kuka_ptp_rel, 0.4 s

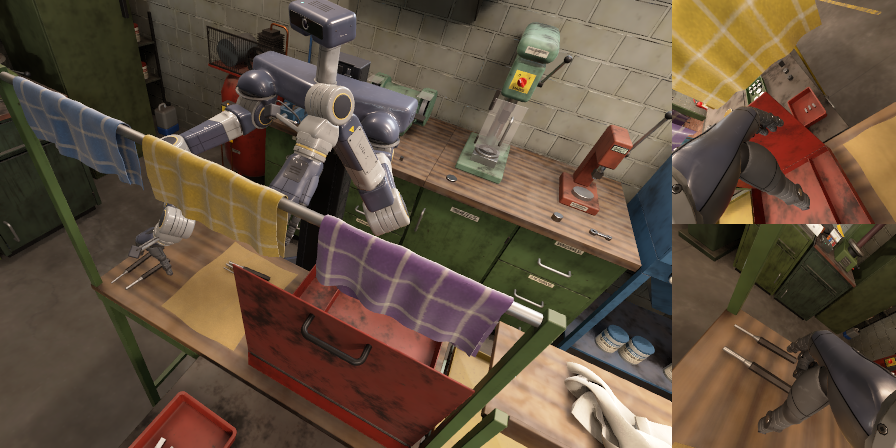R joints 15 75 -82 58 46 -115 131, 573 -206 46, 0 0 -100, -9 -100 0, 71, tips 15 -12 123, 15 105 124, 6 44 75, -10 40 66, -21 39 60. L joints 24 98 -34 74 50 -116 28, 562 189 399, 0 0 -100, -100 0 0, 96, tips 15 12 123, 21 -106 124, 4 -106 125, -13 -107 122, -28 -104 102. Torso joints 554. Base. Camera 1013 450 873, -71 -24 -66, -44 89 15

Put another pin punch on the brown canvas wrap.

R: PTP_REL {A1 1.10, A2 -0.78, A3 -0.23, A4 0.27, A5 -0.53, A6 0.54, A7 -0.02}
R: GRIP(49.8)
R: SET_thumb({thumb_x -0.1, thumb_y 17.4, thumb_z -0.7})
R: SET_index({index_x 0.1, index_y -12.8, index_z 1.2})
